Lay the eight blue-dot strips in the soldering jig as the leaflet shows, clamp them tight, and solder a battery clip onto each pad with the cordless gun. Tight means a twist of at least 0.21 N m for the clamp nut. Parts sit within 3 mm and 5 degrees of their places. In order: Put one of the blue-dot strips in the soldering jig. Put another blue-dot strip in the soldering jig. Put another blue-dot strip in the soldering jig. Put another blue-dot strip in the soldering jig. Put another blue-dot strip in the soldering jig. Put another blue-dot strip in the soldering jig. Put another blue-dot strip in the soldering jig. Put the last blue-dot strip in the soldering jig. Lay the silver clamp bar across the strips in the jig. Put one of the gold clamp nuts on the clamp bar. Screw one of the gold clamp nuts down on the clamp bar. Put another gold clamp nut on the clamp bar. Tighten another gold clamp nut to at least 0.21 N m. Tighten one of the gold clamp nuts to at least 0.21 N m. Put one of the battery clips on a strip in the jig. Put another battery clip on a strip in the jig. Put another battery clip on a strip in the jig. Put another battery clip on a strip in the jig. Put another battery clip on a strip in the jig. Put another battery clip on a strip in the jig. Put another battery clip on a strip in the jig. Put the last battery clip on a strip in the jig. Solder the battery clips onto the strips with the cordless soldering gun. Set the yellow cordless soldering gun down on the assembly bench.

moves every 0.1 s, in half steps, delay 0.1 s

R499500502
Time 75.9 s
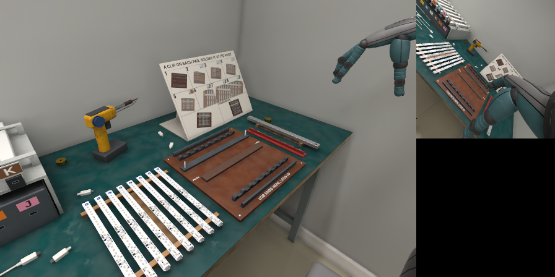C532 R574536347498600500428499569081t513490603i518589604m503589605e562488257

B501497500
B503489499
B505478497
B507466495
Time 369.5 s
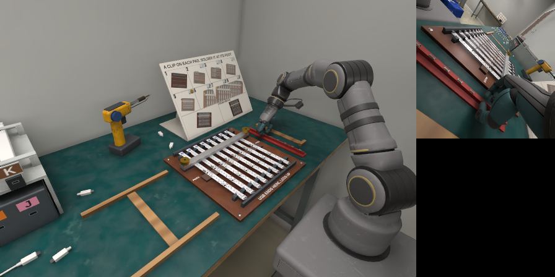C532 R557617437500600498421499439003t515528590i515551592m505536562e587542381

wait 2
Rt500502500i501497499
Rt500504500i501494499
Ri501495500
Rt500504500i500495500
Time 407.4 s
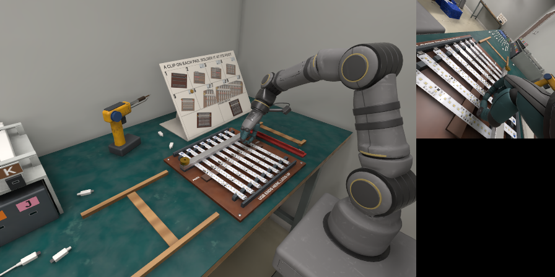C532 R534612411500600498421499438000t515533591i516545592m506537555e584530363

hold
hold
hold
hold
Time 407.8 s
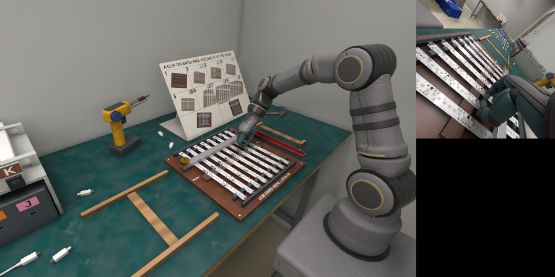C532 R533614411500600498421499439000t515533591i516545592m506537555e583531364

hold
R501504502
R501506502
R501508502
R501510502
hold
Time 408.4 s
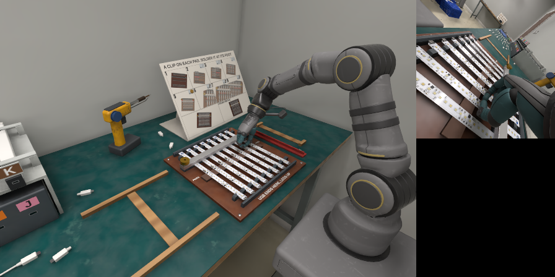C532 R533615411500600498421499439000t515533591i516545592m506537555e583531364

R500508500
hold
hold
hold
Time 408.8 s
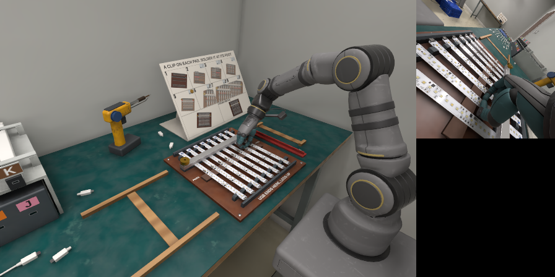C532 R533616411500600498421499439000t515533590i516545592m506537555e583531364

Rt500502499i500498500
Rt500501500i500500501
Rt500499500i500501500
Rt500498500i500502500
Rt500497500i499503500
Rt500496500i499504500
Ri499505500
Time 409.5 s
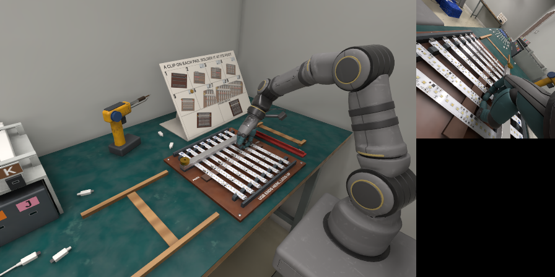C532 R533616411500600498421499439000t514530590i515547592m506537555e583531364

Ri499504500m500500501
Ri500502500
hold
R501494502
R501486502
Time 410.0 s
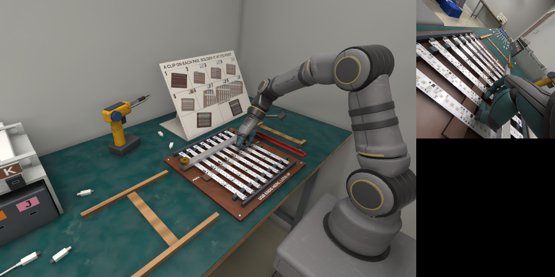C532 R533616411500600498421499439003t514528590i515551592m506537556e583531364

R507474502m500500501
R517462501m500499504
R540462501m500500505
R566472499m500500504
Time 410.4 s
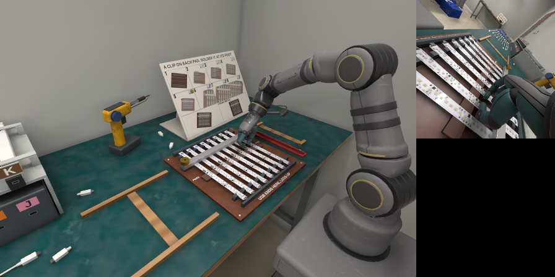C532 R535611411500600498421499439003t514528590i515551592m506536559e584530363

R596484499m500500503
R616492499
R634496500
R639500498
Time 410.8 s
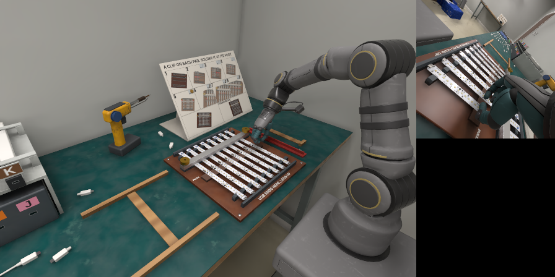C532 R551609411500600498421499439003t514528590i515551592m506536562e589528359

R639500498
R631500499
R616504499
R598512498
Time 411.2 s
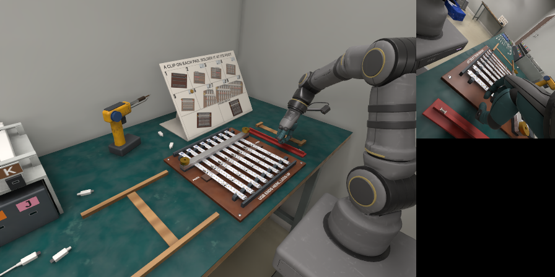C532 R571609411499600498421499439003t514528590i515551592m506536562e594527357

R571522500
R542528500
R519528501
hold
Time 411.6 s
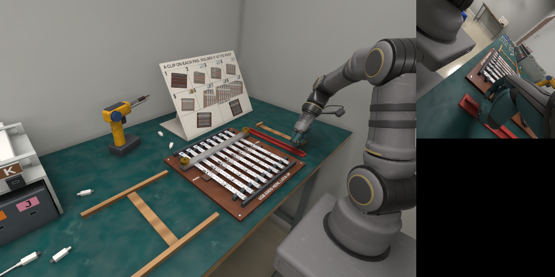C532 R580613410500600498421499439003t514528590i515551592m506536562e595527359

R502510499
hold
hold
hold
R502502499
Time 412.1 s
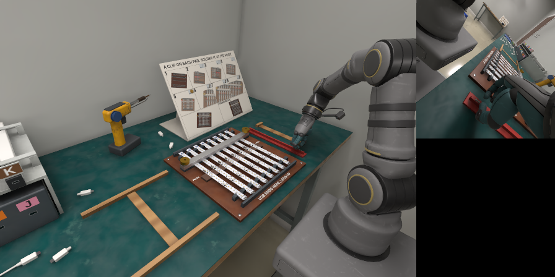C532 R581614410500600498421499439003t514528590i515551592m506536562e595527360

R505506496
R508510493
R510514493
R507514496
R504512499
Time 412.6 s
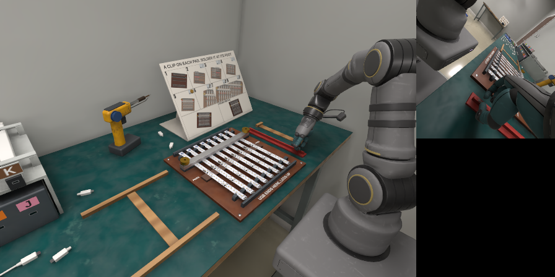C532 R582616409500600498421499439003t514528590i515551592m506536562e595527360

hold
R500504500
hold
hold
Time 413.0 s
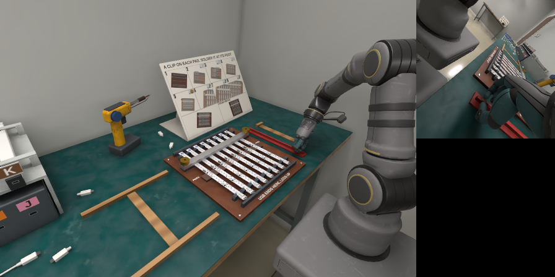C532 R582617409500600498421499439003t514528590i515551592m506536562e595528360

hold
Rt500502500i500497500
Rt500505500i500495500
hold
Ri500495500
Rt500503500i500499500
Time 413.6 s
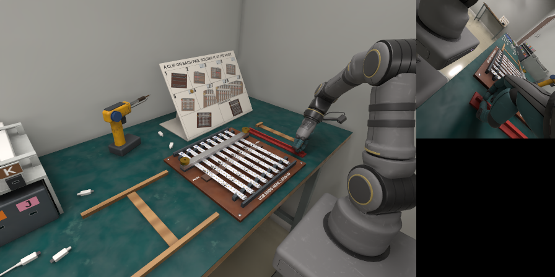C532 R582617409500600498421499439000t514532590i515547592m506536562e595528360

Rt500503500
Rt500499500i500498499
Rt501501499i501495498m500500499
Rt501501498i501494497m500500497
R500492500t501503498
R500484500m500500497
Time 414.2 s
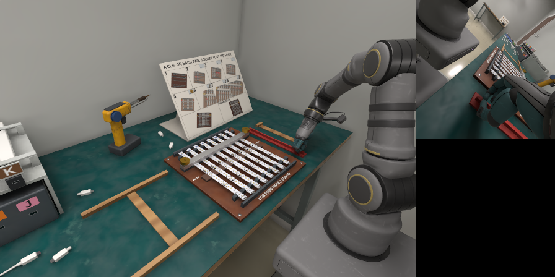C532 R582617409500600498421499439000t515533590i515547592m506536560e595528360

R496468501m500500497
R488458502t500502499
R462458507i501497499m500500497
R436468511
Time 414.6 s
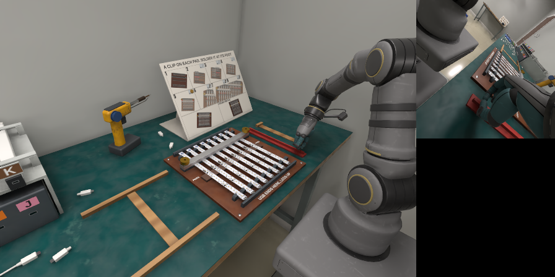C532 R581613409500600498421499439000t515533590i516545591m506536557e595527358

R405482516m500500498
R385492520
R368496520
R364500520
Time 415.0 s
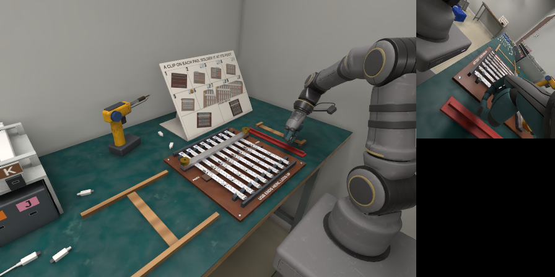C532 R568610411501600498421499438000t515533590i516544592m506536555e592527359

R368500518
R378502517
R396506516
R417514514
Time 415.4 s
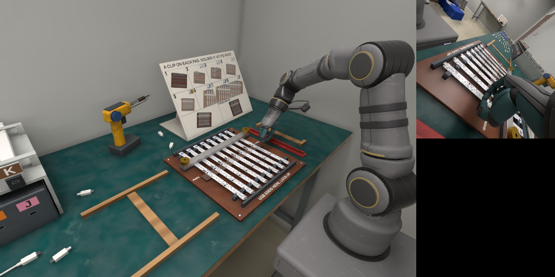C532 R548610414501600498421499438000t515533590i516544592m506536555e587530363

R445520510t500503498m500501499
R471526507
R488520503
hold
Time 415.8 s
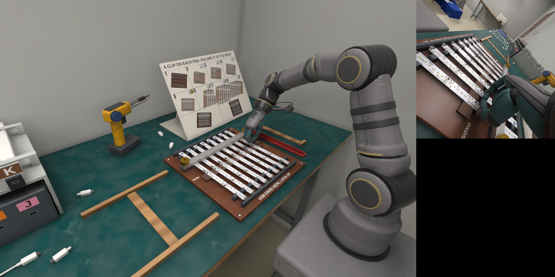C532 R539613416500600498421499439000t515533590i516544592m506537554e584532366

hold
hold
hold
R501502502
R501506502
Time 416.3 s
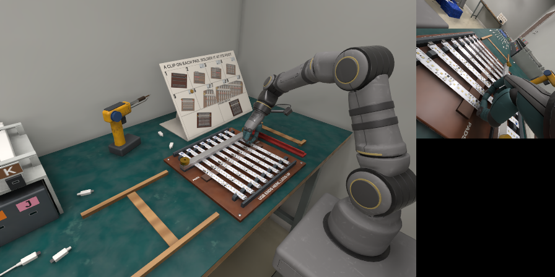C532 R539614416500600498421499439000t515533590i516544592m506537554e584532366

R501508502
R501510502
R501508502
R501508502
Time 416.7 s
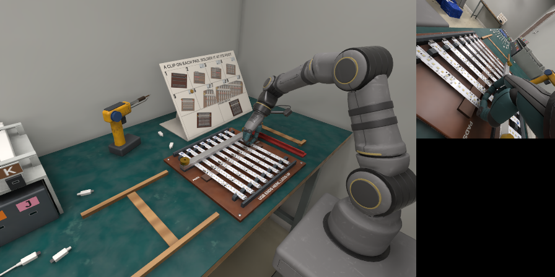C532 R539615416500600498421499439000t515533590i516544592m506537554e584532367

hold
hold
hold
Ri500499499
Rt500501500i500499500
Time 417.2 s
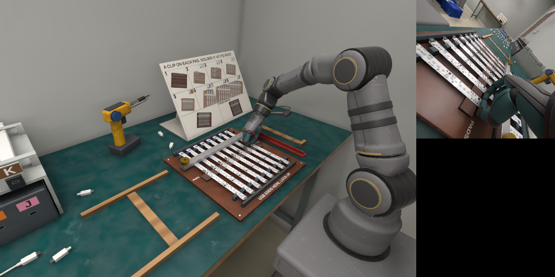C532 R539616416500600498421499439000t515533590i516544591m506537554e584533367

Rt500499500i500501500
Rt500498500i500501500
Rt500497500i500502500
Rt500497500i500503500
